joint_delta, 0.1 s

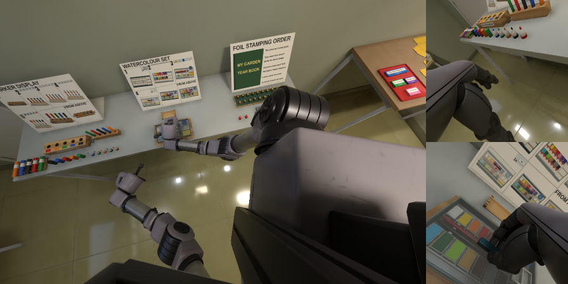R joints 11 1 68 -35 -64 74, 500 -363 42, 0 1 -100, 47 -88 -1, 7, tips 15 35 123, 21 57 125, 5 56 125, -12 43 56, -28 40 51. L joints 34 -17 40 154 40 -160, 623 -23 60, 0 0 -100, -100 0 0, 96, tips 15 12 123, 26 -105 124, 5 -106 125, -16 -106 122, -40 -102 103. Torso joints 652. Base. Camera 170 -51 887, 6 -31 -95, -98 -19 0

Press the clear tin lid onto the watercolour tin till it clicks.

R498500509499494495493t501515495i499492497m500493496r500500500l500499501 L499500501500500500500 B500500500
